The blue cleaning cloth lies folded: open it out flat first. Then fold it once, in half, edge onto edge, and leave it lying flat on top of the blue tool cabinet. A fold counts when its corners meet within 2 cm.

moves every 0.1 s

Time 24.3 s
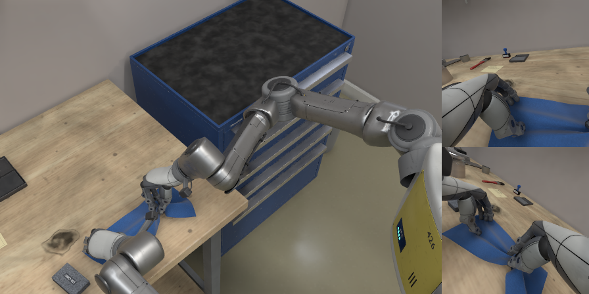C549 R459757416491598481406498535000t517540635i527556636m506556636r489552631e545721485 L433762394498591542598510482045t513481634i525420635m507420635r489419631e515718301

R503497502 Lt501490498i499505499m500503499
R505496503 Lt500492499r500506500
R505496502 Lt500498500i500502500m500502500r499506500
Lt499502501i500500501
Lr499505500
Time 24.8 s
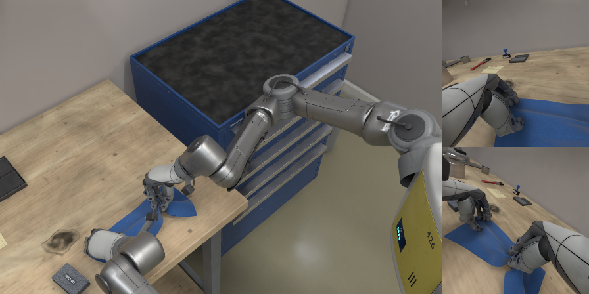C549 R460756417491598481406498535000t517540635i526555636m506556636r489552631e546721486 L433762393497591542598511482033t515473634i524425635m507424635r490426631e515718301

Lm500501500r499505500
Lm500501500
R503498500
R505497501
R505497502
hold
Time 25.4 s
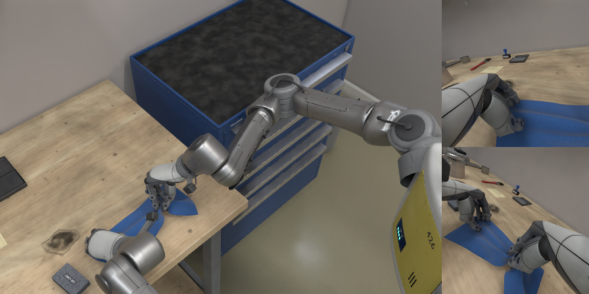C549 R461755418491598481406498535000t517540635i526555636m506556636r489552631e547721487 L433762393497591542598511482033t515474634i524425635m507425635r490429631e515718301

hold
L501506497
L501508497
hold
R501499499
Lt500501500
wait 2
R503497501
R505494502
